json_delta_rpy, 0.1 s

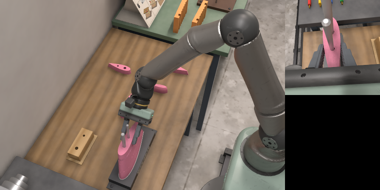R 493 151 952, 1 71 -71, 100 -1 1, 34. Base. Camera 221 639 1985, 24 -53 -81, -92 -38 -2

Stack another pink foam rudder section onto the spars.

{"arm": {"position": {"x": 0.1, "y": 0.0, "z": -1.6}, "grip": 0.00}}
